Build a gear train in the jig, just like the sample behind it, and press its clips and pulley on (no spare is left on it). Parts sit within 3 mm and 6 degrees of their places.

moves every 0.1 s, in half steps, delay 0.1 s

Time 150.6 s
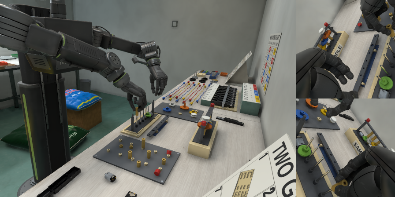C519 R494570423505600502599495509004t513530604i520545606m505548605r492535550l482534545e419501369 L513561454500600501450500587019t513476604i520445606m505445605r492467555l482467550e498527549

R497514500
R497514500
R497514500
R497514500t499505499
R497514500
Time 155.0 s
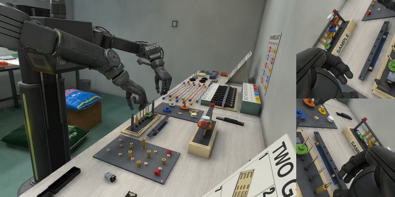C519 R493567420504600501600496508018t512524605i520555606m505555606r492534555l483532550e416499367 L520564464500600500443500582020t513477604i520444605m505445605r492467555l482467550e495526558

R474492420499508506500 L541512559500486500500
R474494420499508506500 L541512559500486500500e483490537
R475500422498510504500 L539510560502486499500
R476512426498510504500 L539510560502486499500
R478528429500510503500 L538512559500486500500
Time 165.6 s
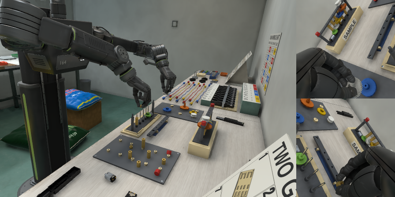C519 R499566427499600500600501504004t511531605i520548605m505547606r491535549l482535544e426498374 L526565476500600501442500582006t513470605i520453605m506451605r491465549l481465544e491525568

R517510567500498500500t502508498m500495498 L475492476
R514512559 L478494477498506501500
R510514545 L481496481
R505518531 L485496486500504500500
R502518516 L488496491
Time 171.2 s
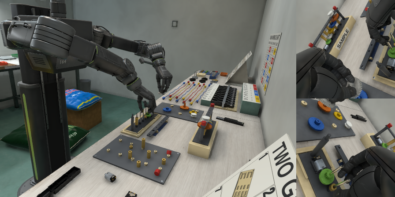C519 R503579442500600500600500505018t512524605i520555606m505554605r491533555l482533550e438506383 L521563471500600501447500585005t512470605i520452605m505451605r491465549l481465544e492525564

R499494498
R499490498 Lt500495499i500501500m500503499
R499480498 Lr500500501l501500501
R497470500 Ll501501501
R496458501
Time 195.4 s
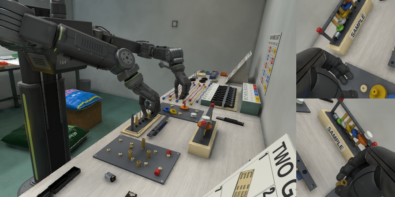C519 R506566402500600499600500494005t513531604i520548605m505549605r492535551l482534546e419497369 L542569467491599506441490580017t512476605i520446606m506446605r492467555l482467550e498525551

L500512493509510513500
L500510493507510512500
L498510494508510511500
L498510494507510512500
L497512492508510514500
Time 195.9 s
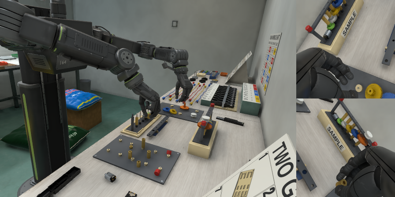C519 R506566402500600499600500494005t513531604i520548605m505549605r492535551l482534546e419497369 L542571466483598512448481584017t512476605i520446606m506446605r492467555l482467550e499525545

L498512491508510514500
L498512491508510514500
L498512494507510512500
L498512494507510512500e504494462
L496512495507510512500e504490462
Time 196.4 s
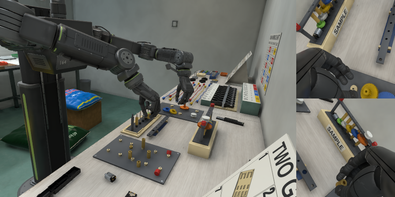C519 R506566402500600499600500494005t513531604i520548605m505549605r492535551l482534546e419497369 L542574465475595518456472586017t512476605i520446606m506446605r492467555l482467550e500525538

L496514498507508510500e505488466
L494516499506506508500e503494473
L492520503504504505500e501500484
L491524504
L490522507
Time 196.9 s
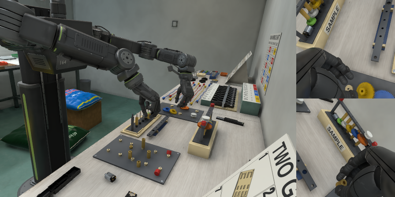C519 R506566402500600499600500494005t513531604i520548605m505549605r492535551l482534546e419497369 L541577464470593523462466586017t512476605i520446606m506446605r492467555l482467550e501524534

L492520506
L492514506
L494510505
hold
hold
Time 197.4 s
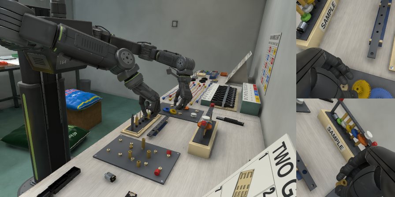C519 R506566402500600499600500494005t513531604i520548605m505549605r492535551l482534546e419497369 L540580465470593523463466586017t512476605i520446606m506446605r492467555l482467550e500526534

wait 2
L497500500
L496502501
L497504502
L495508504
Rt499503499 L495510504
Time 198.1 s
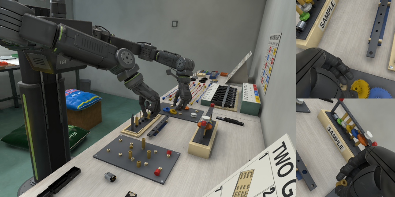C519 R506566402500600499600500494005t513531604i520548605m505549605r492535551l482534546e419497369 L540581465470592523463466586017t512476605i520446606m506446605r492467555l482467550e500526535

L492512503
L492512503
L494512505503502500500
L494512505
L494512505
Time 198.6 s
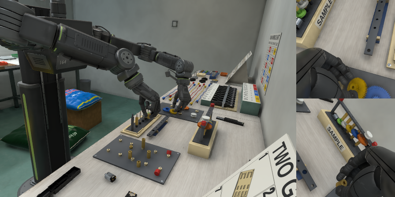C519 R506566402500600499600500494005t512531604i520548605m505549605r492535551l482534546e419497369 L539584466470592524463466586017t512476605i520446606m506446605r492467555l482467550e500527535

L494512505
hold
L495506504
Rt501504499
Rm500498499
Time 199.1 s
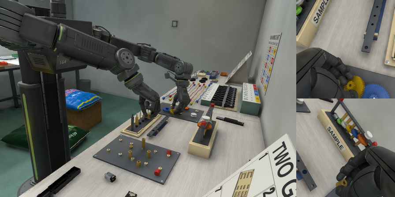C519 R506566402500600499600500494005t512531604i520548605m505549605r492535551l482534546e419497369 L539586466470592524463465586017t512476605i520446606m506446605r492467555l482467550e500528535

Rr500500499 Lm499499500
L498498501
hold
hold
Li500500499m500499501
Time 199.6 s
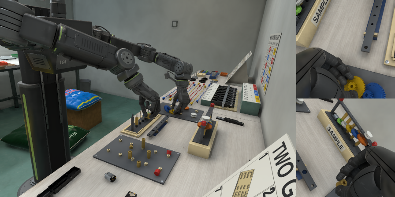C519 R506566402500600499600500494005t512531604i520548605m505549605r492535550l482534546e419497369 L538586466470592524464465586017t512476605i520446606m505446605r492467555l482467550e500528535

hold
hold
Rl500500499 Lm501500500
Ri499497499 Li500500501
L498500501496498498500
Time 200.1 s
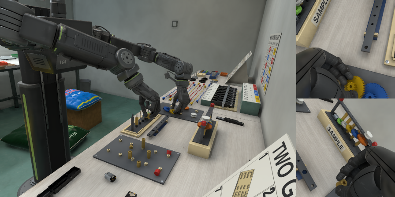C519 R506566402500600499600500494005t512531604i520548605m505549605r492535550l482534546e419497369 L539586467470592524463465586017t512476605i520446605m505446605r492467555l482467550e500528535

L497500502492498496500
L498498504487498492500
L496498505483498490500
L496498505480498490500
L495498504481498491500
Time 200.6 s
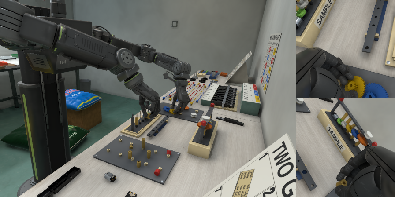C519 R506566402500600499600500494005t512531604i520548605m505549605r492535550l482534545e419497369 L539586467473595518461472588017t512476605i520446606m506446605r492467555l482467550e499529539

L495498504484498492500
hold
L496498501493500498500
hold
hold
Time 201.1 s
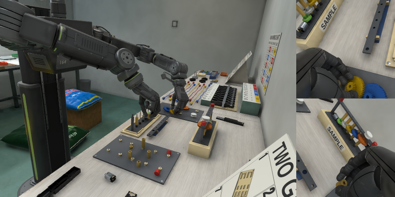C519 R506566402500600499600500494005t512531604i520548605m505549605r492535550l482534545e419497369 L538586467477597510460481590017t512476605i520446606m506446605r492467555l482467550e498530545

L498498501
hold
hold
hold
L497500500
hold
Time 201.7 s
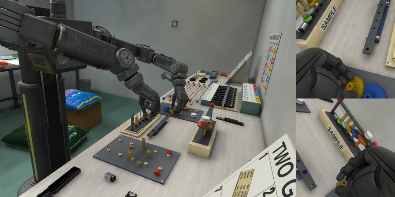C519 R506566402500600499600500494005t512531604i520548605m505549605r492535550l482534545e419497369 L538586467477597509460482590017t512476605i520446606m506446605r492467555l482467550e498530545

hold
L497500500
L496502501
hold
L497502502
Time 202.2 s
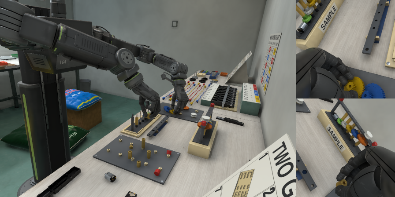C519 R506566402500600499600500494005t512531604i520548605m505549605r492535550l482534545e419497369 L538586467477597509460482590017t512476605i520446606m506446605r492467555l482467550e498531545

L497502502
L498498501
Lm499499501
hold
hold
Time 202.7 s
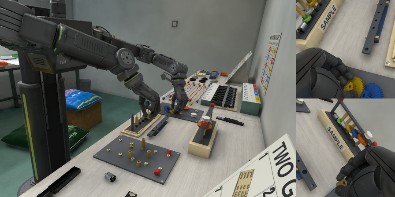C519 R506566402500600499600500494005t512531604i520548605m505549605r492535550l482534545e419497369 L538586467477597509460482590017t512476605i520446606m505446605r492467555l482467550e498531545

hold
Lm500499500
hold
L498500501499500498500
L498500501496500498500
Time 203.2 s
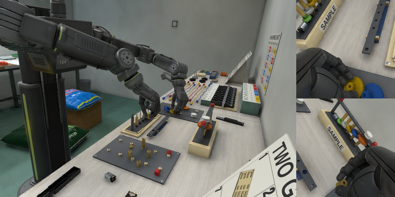C519 R506566402500600499600500494005t512531604i520548605m505549605r492535550l482534545e419497369 L538586467477597509460482590017t512476605i520446606m505446605r492467555l482467550e498531545

L498498504493498498500
L498498504489498495500
L499500506486498495500m501500500
L498500504486500495500
L498502504488500494500
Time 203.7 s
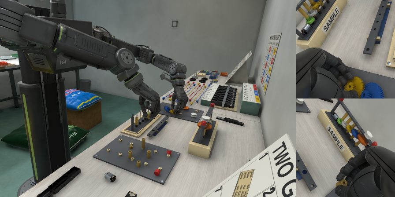C519 R506566402500600499600500494005t512531604i520548605m505549605r492535550l482534545e419497369 L538586467479598504459488590017t512476605i520446606m505445605r492467555l482467550e497531547

L498502504492500496500
hold
Lt500500499i500500499
hold
hold
hold
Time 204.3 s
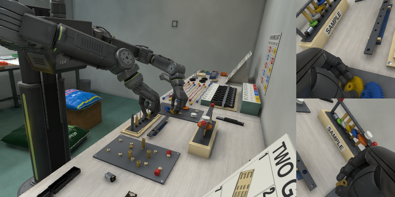C519 R506566402500600499600500494005t512531604i520548605m505549605r492535550l482534545e419497369 L538586467481598499458493591018t513476604i520446605m506446605r492467555l482467550e496532550

Lt500497500m499502500l500500499
L497502500t500495499i499502500m499503499r500500498l500500498
L497504500
Lr500500497l501500498
L497504500t500498500i500501500l501500498
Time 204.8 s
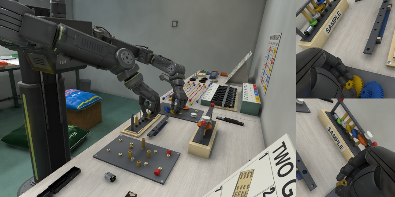C519 R506566402500600499600500494005t512531604i520548605m505549605r492535550l482534545e419497369 L538587467481598499458493591011t513472603i519447605m505448604r492467554l482467548e496532550

Lr500500498
Li500501500m500501500r500500498l500500498
Lr500499498
L497502500t500500501m500500501r500499499l500499499
Lt500501500r500499500l500499500
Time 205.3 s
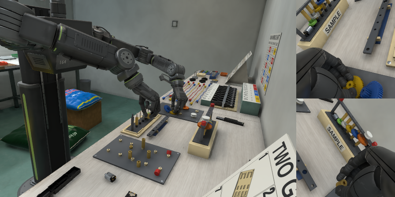C519 R506566402500600499600500494005t512531604i520548605m505549605r492535550l482534545e419497369 L538587467481598499458493591010t513472604i519448605m505450604r492466551l482467546e496533550

Lr500500501l500500501
Lr500500502l500500502
Lt500501500i500498500m500496501l500501502
Lr500500502
hold
L496500501500500497500r500500501l500500501
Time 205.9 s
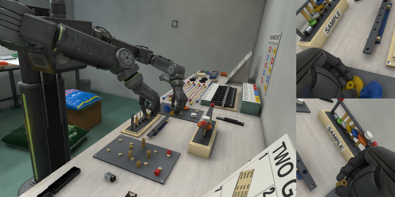C519 R506566402500600499600500494005t512531604i520548605m505549605r492535550l482534545e419497369 L538587467481598499458493591012t513473604i519447605m505450603r492466553l482467548e496533550

L496500501501500492500t500501501m501498502r500500502
L496500501501500484500l500500501
L496500501500500480500l500500502
L494500502501500477500m500497502
L493500500501500477500m500496502
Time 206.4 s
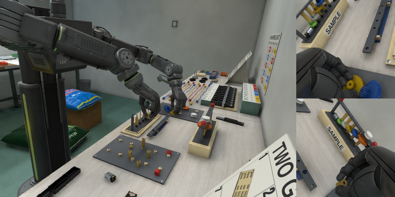C519 R506566402500600499600500494005t512531604i520548605m505549605r492535550l482534545e419497369 L538587467489599500458496591014t513474605i519447605m506449604r492466555l482467550e495532551

L493498500500500480500m500496502
L494498499501500484500m500496502
Rt502504499m500497499
Lm500497501
hold
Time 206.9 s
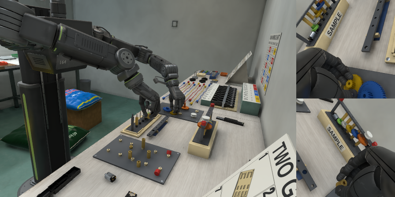C519 R506566402500600499600500494005t513530604i520548605m505548605r492535550l482534545e419497369 L538587467500600500458500591015t513474605i519446605m505446606r492466555l482467550e495532554

hold
L498500497
Rt500505499m500499499 L499498496m500499501
L501500494m500499500
L499500496m500499500
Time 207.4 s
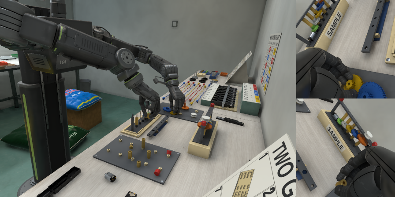C519 R506566402500600499600500494005t513530604i520548605m505548605r492535550l482534545e419497369 L538587467500600500458500591016t513474605i519446605m505446606r492466555l482467550e495532554

Lm500500499
hold
hold
Lt500494500i501503501m500504501
hold
Lt500499499i500504500m500505500
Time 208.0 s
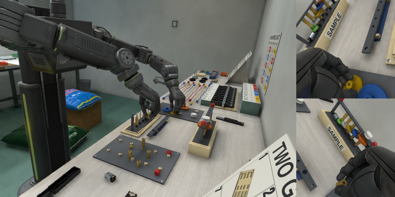C519 R506566402500600499600500494005t513531604i520548605m505548605r492535550l482534545e419497369 L538587466500600500458500591013t513473605i520448606m505447606r492466555l482467550e495532553

Lt500501499i500507499m500506499
Rt499505498 Lt500497499i500503499m500502499
L498500501t500492499i499502499m500502499r500500499l500500499
Lt500491498i499501499m500501499r500500497l501500498
Li499503499m500502499
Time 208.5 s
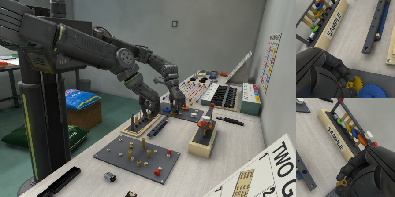C519 R506566402500600499600500494005t512531604i520548605m505549605r492535550l482534545e419497369 L538587466500600500458500591006t513470605i520451605m505451605r492466555l482467550e495532553

Ll501500498
Lr500500498l500500498
Lr500500498l500500498
hold
L497498500
Rt501504499i500498500m500497499 L498496497r500499499l500499499
L497496492
L495496486
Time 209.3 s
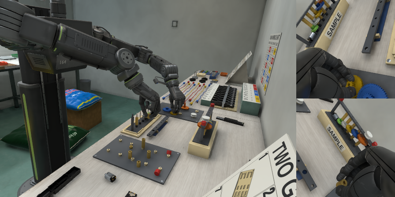C519 R506566402500600499600500494005t512531604i520548605m505549605r492535550l482534545e419497369 L538587466500600500458500591006t512469604i520451605m505451605r492466550l482467546e495532553

L494494485
L494490485
L495484489
L497480492
L496478495
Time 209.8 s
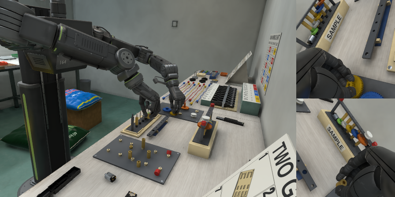C519 R506566402500600499600500494005t512531604i520548605m505548605r492535550l482534545e419497369 L537586464500600500458500591006t512469604i520451605m505451605r492465550l482466546e495532552

L496478498
L497478500
L497480500
L497484500
hold
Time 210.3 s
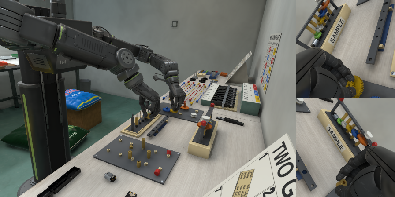C519 R506566402500600499600500494005t512531604i520548605m505548605r492535550l482534545e419497369 L537582463500600500458500591006t512469604i520451605m505451605r492465550l482466546e496531552

L498494501
hold
hold
hold
R498498504 L497496500
R496498508 L497492500
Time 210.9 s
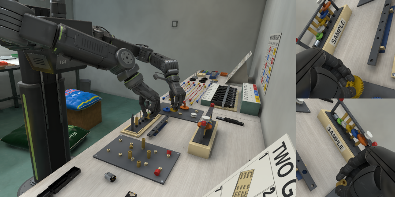C519 R506566402500600499600500494005t512531604i520548605m505548605r492535550l482534545e419497369 L537581463500600500458500591006t512469604i520451605m505451605r492465550l482466546e496531552

R495498516500498500500 L493488500500498500500
R492500523 L490482500
R492500533500496500500 L487474499500496500500
R491500542500496500500 L486468501500496500500
R491498549500494500500t501504499i499497499m500499500 L484462502500494500500
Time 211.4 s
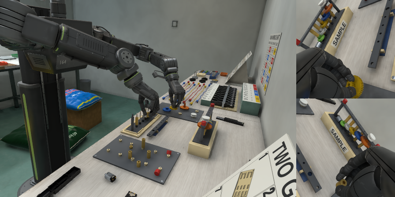C519 R505566406500600499600500496005t512531604i520548605m505548605r492535550l482534545e420497370 L536578463500600500456500590006t512469604i520451605m505451605r492465550l482466546e496530552

R490498554 L482458503e503478508
R490498557502494499500 L482456503500494500500
R488498558502494499500 L480456503500494500500
R487500557502494499500 L478462504500494500500t501495499m500503498l500500499
R489500555500494500500 L475466503500494500500
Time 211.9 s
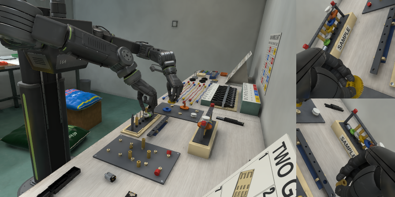C519 R503566416500600500600500499005t512531604i520548605m505549605r492535550l482534545e423497372 L533570463500600500453500588006t512469604i520451605m505451605r492465550l482466546e496526554

R487500557500494500500 L471472504
R488498558500494500500 L465476503500496500500
R488498558 L459482505500496500500
R490500557502494499500 L455484506500494500500
R492506553 L455486506
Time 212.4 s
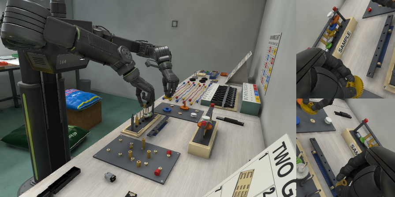C519 R501566427500600500600500503005t512531604i520548605m505549605r492535550l482534545e427497374 L527566464501600500450500587006t513470605i520451605m505451604r492465550l482466545e496524557

R493512548 L458486506500496500500
R494518539 L464488504500496500500
R497520530 L469490505
R497516520 L478494504
R497512512 L484496502
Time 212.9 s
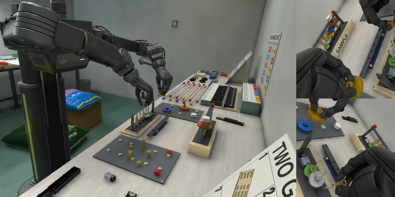C519 R500569435500600500600500505005t512531604i520548605m505549605r492535550l482534545e431499378 L520563465501600500448500585006t513470605i520451605m505451604r492465550l482466545e495524559

hold
L493498500
R498500501
hold
L497498500
hold
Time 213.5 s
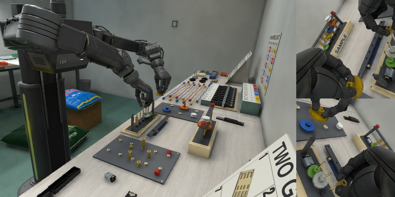C519 R500570436500600500600500505005t512531604i520548605m505549605r492535550l482534545e432500379 L519563465501600500447500585006t513470605i520451605m505451604r492465550l482466545e495524560

hold
Lt501494498i500502499m500502500
hold
L496498498
hold
hold
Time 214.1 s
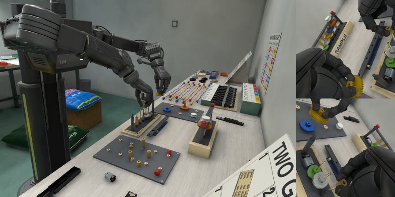C519 R500570436500600500600500505005t512531604i520548605m505549605r492535550l482534545e432500379 L519563465501600500447500585006t513469604i520451605m506451605r492465550l482466545e495524559

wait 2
R497500500500500497500
R496500498501500492500
R494500499502500489500
R494500499
R494502499 L498498501500498500500
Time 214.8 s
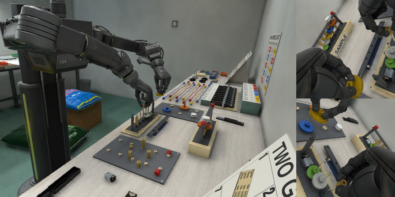C519 R500570436503600501600497505005t512531604i520548605m505549605r492535550l482534545e432501378 L518563465501600500448500585006t513469604i520451605m506451605r492465550l482466545e495524559

R497504500
R497506500
R499506498 L497498500500500500500
R497508500
R497510500
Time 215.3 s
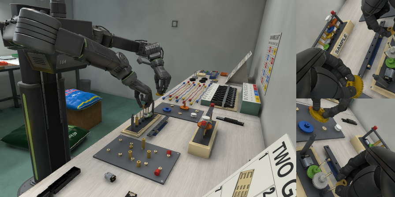C519 R500571436505600501600495505005t512531604i520548605m505549605r492535550l482534545e431503377 L519563465500600500447500585006t513469604i520451605m506451605r492465550l482466545e495524559

R497512500
R497512500
R497514500
R498514501
R498514501e506504505
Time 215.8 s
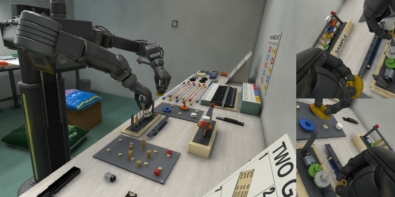C519 R500573436505600501600495505005t512531604i520548605m505549605r492535550l482534545e431504377 L518563465500600500447500585006t513469604i520451605m506451605r492465550l482466545e495524559

R497512500499500498500
R497512500
R497512500
R497512500
R497512500
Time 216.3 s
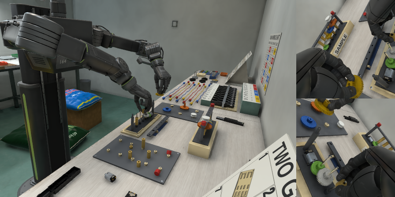C519 R500576436506600501600494505005t512531604i520548605m505549605r492535550l482534545e432505378 L518563465500600500447500585006t513469604i520451605m506451605r492465550l482466545e495524559

R497514500
R497514500t501503499i499498499m500498499
R497512500l501500501
Rr500500501
hold
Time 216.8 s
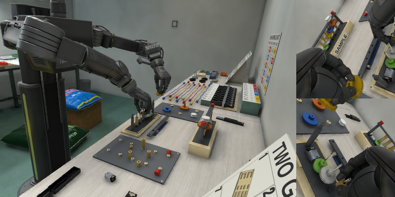C519 R500579436506600501600494505005t513531604i520548605m505549605r492535550l482534545e432507378 L518563465500600500447500585006t513469604i520451605m506451605r492465550l482466545e495524559

hold
hold
Rt500502500m500499500
Rt500501500i500499500
Rt500499500i500501500m500501500
Rt500499500i500502500m500501500
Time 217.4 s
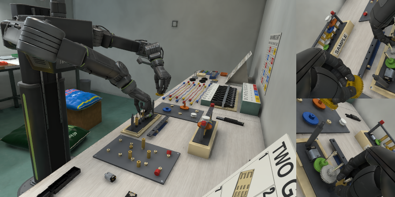C519 R500579436506600501600494505006t513530604i520548605m505549605r492535551l482534546e432507378 L518563465500600500447500585006t513469604i520451605m506451605r492465550l482466545e495524559

Rt500498500i500502500m500502500
Rt500497500i500503500m500503500
Rt500497500i500503500m500503500
Rt500497500m500503500r500500501l500500501
Ri500502500r500499502l500499502 Lm499503498
